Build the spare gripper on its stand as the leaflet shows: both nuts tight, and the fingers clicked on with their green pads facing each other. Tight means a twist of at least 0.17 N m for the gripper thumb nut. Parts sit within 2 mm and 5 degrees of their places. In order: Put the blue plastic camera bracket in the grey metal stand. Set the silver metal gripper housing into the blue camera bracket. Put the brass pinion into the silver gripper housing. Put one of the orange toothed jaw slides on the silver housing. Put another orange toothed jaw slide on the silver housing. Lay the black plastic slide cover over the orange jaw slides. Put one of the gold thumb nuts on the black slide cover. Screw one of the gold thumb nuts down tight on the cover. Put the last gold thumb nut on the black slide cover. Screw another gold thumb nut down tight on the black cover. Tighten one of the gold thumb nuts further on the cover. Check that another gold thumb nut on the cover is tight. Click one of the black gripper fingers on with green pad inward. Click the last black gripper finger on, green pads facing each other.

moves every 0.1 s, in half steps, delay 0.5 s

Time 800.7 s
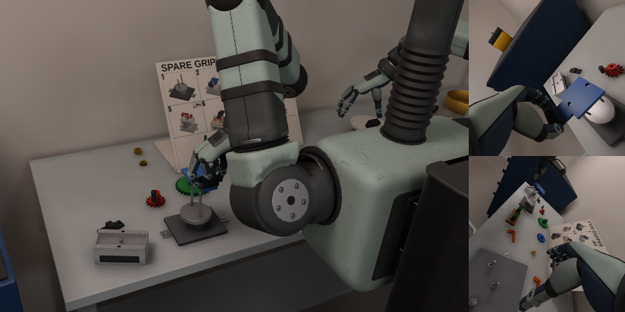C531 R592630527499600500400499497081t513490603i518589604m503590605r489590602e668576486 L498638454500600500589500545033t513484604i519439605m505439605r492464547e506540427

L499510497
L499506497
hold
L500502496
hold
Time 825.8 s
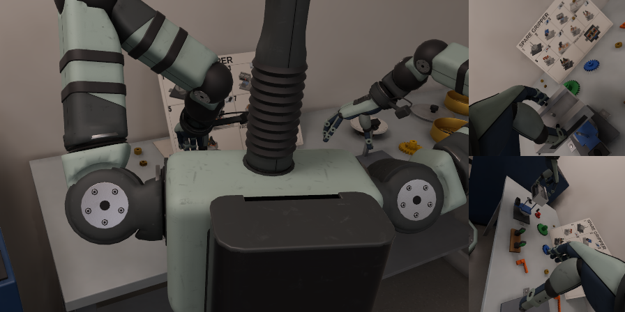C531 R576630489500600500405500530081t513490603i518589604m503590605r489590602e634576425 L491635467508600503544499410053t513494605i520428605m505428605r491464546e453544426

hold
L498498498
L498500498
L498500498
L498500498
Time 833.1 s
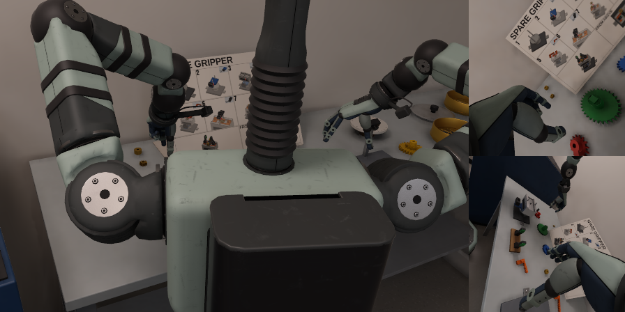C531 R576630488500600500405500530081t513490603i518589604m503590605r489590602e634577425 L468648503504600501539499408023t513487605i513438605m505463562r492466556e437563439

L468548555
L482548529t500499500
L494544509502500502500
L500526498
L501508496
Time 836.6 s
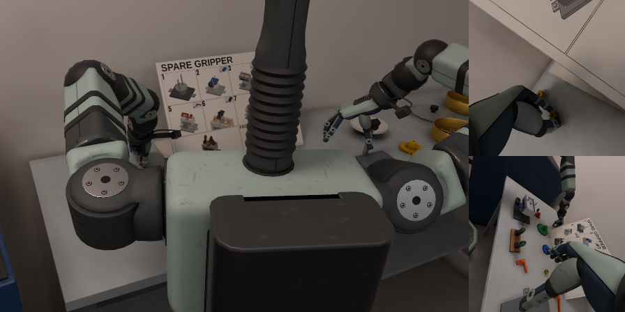C531 R576630489500600500405500530081t513490603i518589604m503590605r489590602e634577425 L451678532500600500534500406008t512476605i513447606m505464562r492466556e443589452

hold
Lm500500497r500500498
L498496498
L499476496500504500500m500500498r500500498
L499450494500510498500
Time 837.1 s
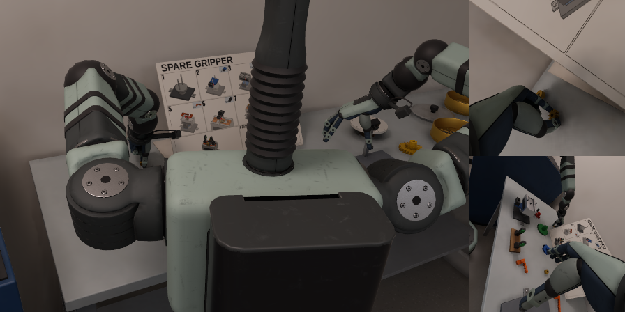C531 R576630489500600500405500530081t513490603i518589604m503590605r489590602e634577425 L451678532500600500534500406007t513475604i513448605m505463558r492466552e443589452

L508442479500522498500m500499498r500499498
L520446463500532500500
L531456447500536500500e460458467
L537464438500538500500
L541470433500538500500t502489497r500499499
L541472431500538500500
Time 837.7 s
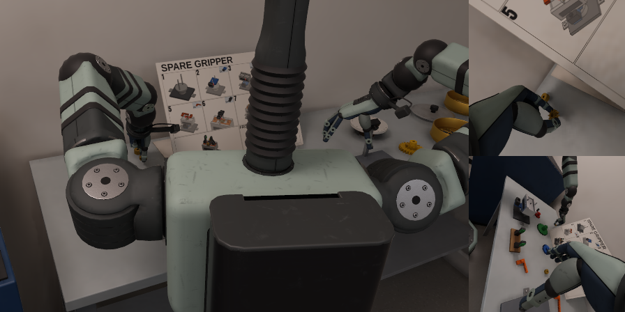C531 R576630489500600500405500530081t513490603i518589604m503590605r489590602e634577425 L452670530500600500526500403007t513475604i513448605m506463554r492466549e439582449

L542472427500538498500
L541472429500538498500
L541472429500538500500
L541472429500538500500
L541472431500538500500
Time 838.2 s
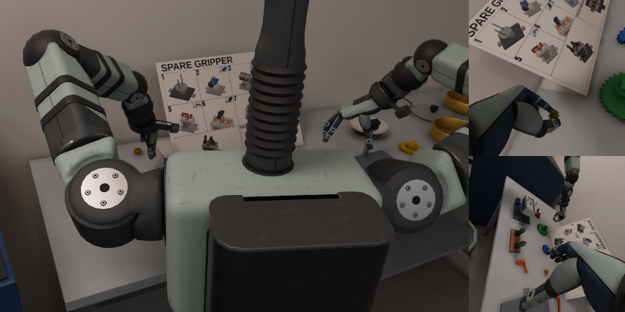C531 R576630489500600500405500530081t513490603i518589604m503590605r489590602e634576425 L462661515500600500492500400007t513475604i513448605m506462553r492464547e430571440

L541472431500538500500
L541472429500538500500e481488472
L542472427500538500500
L541472429500538500500
L541474431500538500500
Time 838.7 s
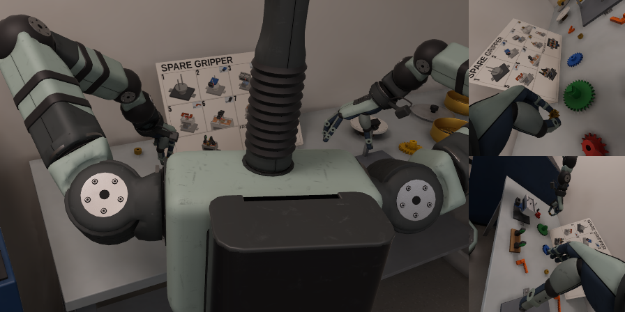C531 R576630489500600500405500530081t513490603i518589604m503590605r489590602e634576425 L472654498500600501462501408007t513475604i513448605m506462553r492464547e424565432

L539476432500538500500
L536480436500538500500
L529494449498534500500
L520508461498528500500
L510524480500522500500
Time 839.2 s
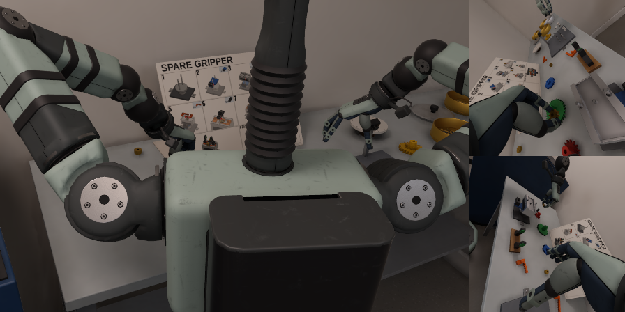C531 R576630489500600500405500530081t513490603i518589604m503590605r489590602e634576425 L484646478500600501430501428007t513475604i513448605m506462553r492464547e420559422

L504532493500514500500
L500522498
L498508498500502498500
hold
hold
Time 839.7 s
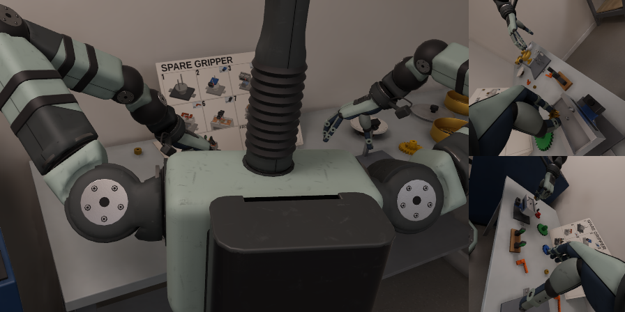C531 R576630489500600500405500530081t513490603i518589604m503590605r489590602e634576425 L491645467500600501414501450007t513475604i513448605m506462553r492464547e420558420

L498508500500502502500
L498518502498506502500
L498516502
L498506500
L498502498
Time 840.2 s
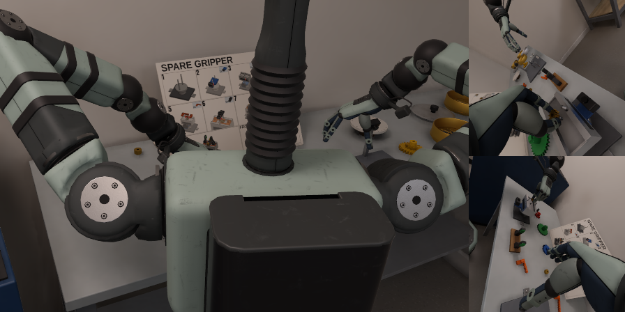C531 R576630489500600500405500530081t513490603i518589604m503590605r489590602e634576425 L491649467501600501411501454007t513475604i513448605m506462553r492464547e419561423

L499502496
L499504496
L498506498
hold
hold
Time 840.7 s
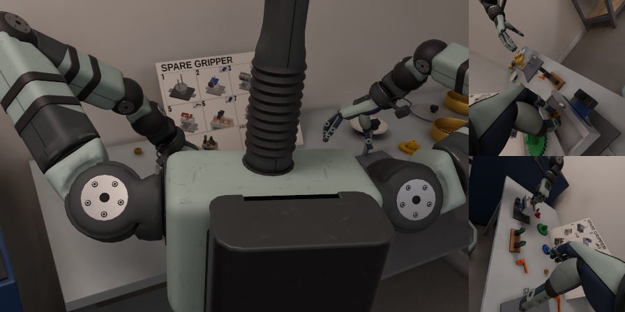C531 R576630489500600500405500530081t513490603i518589604m503590605r489590602e634576425 L491652467500600499410500456007t513475604i513448605m506462553r492464547e420562425

L498500498
hold
hold
L498502498502500500500
L498504498502500502500t500489497
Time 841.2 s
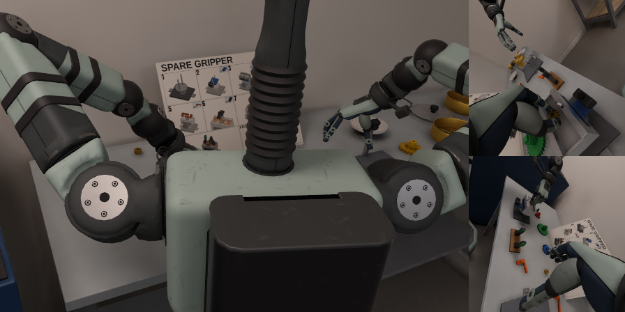C531 R576630489500600500405500530081t513490603i518589604m503590605r489590602e634576425 L491653467500600499410500456007t513475604i513448605m506462553r492464547e420563426

L498506498
L498506498
hold
L498500498
hold
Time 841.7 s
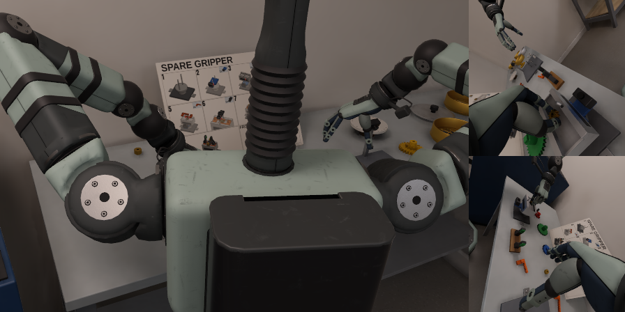C531 R576630489500600500405500530081t513490603i518589604m503590605r489590602e634576425 L491654467500600500410500456007t513475604i513448605m506462553r492464547e420563426

hold
Lt501494499i501506499
Lt500499500i500500501
Lt500501500i500499500
hold
Lt500501500i500499499
Lt500501500
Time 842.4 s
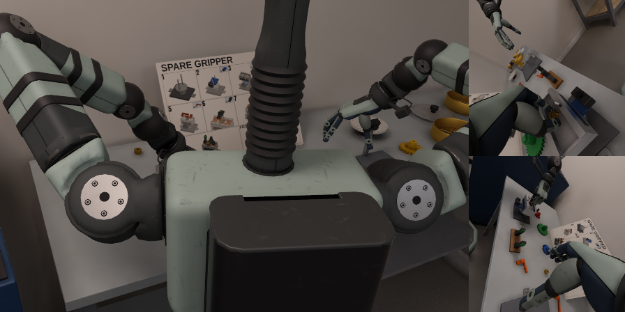C531 R576630489500600500405500530081t513490603i518589604m503590605r489590602e634576425 L491655467499600500410499456007t513475604i513448606m506462553r492464547e420563427

Lt500505500i500495500m500500501
Lt500506500i500492500m500500502r500501504
Lt500504500i499492500m500501506r500502505
Li499494499m500502506r500502506
Lm500501506r500501505
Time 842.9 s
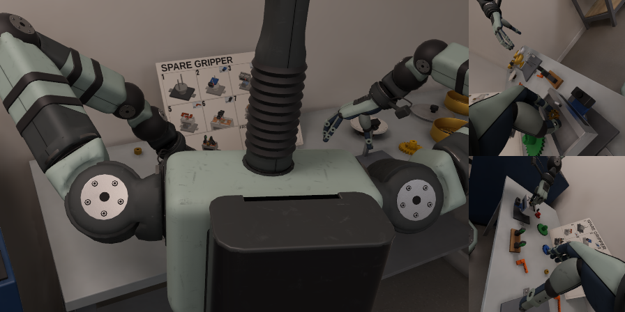C531 R576630489500600500405500530081t513490603i518589604m503590605r489590602e634576425 L491655467499600500410499456010t513477605i513446605m506462553r492464547e420563427

Li500501500m500500504
Li500502501
Li500503501
Lr500500501
hold
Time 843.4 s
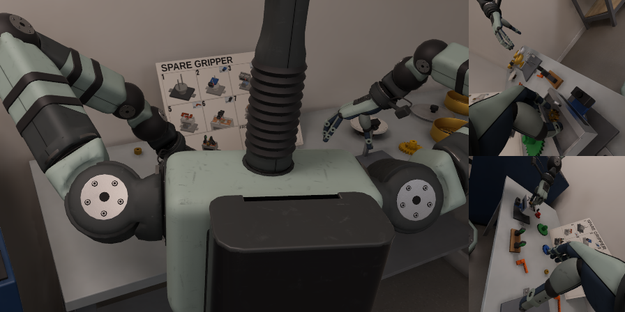C531 R576630489500600500405500530081t513490603i518589604m503590605r489590602e634576425 L491655467499600500410499456018t512482605i512437605m505464559r492466552e420563427

hold
Rm500499500
Ri498500500m500487500r500493501 Li501501499
Ri497500500m500460488r500468497
Ri496500500m501454471r501447475
Ri497500500m502465461r502455458
Rm502485469r501477462
Rr501495479
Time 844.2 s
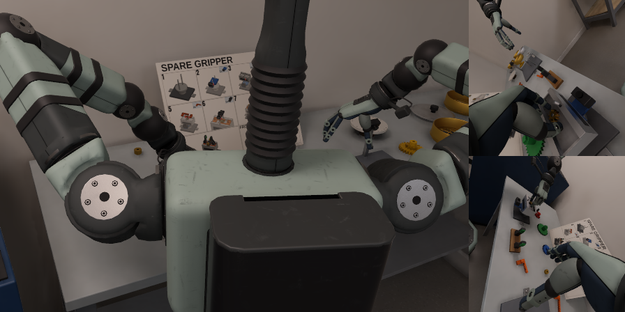C531 R576630489500600500405500530081t513490603i518589604m503589605r489590602e634576425 L491655467499600500410499456018t512482605i512439606m506464562r492467556e420563427

hold
Rr501500495
R498504510500506500500t500503501i500497501r500501496 L498486498
R496512530500514500500t500507501i500494501 L498464498
R493522552500524500500t500510501i500491501 L484446497500498500500
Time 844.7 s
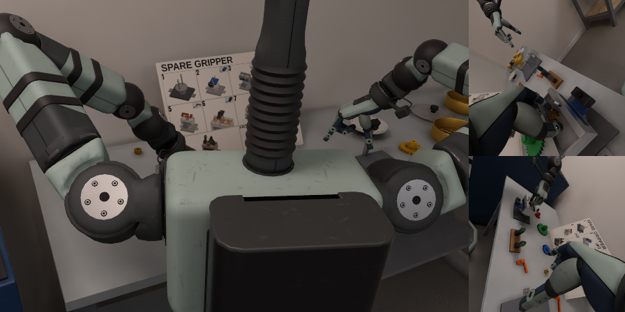C531 R576630489500600500405500530061t513490603i513589604m505538565r491534562e634576425 L491655467499600500410499456017t512482605i513440605m506464562r492467556e420563427

R492530570500532500500t500511500i500490500 L459440500500496500500
R489534581502536500500t500510500i500490500 L433446500500496498500e452500435
R486534585502538498500t500510500i500490500 L416454501500496498500e447512432
R486534587502540500500t500511500i500489500 L410460502500496500500e455516433
R490536588502540500500t500512500i500489500 L407462503500496500500
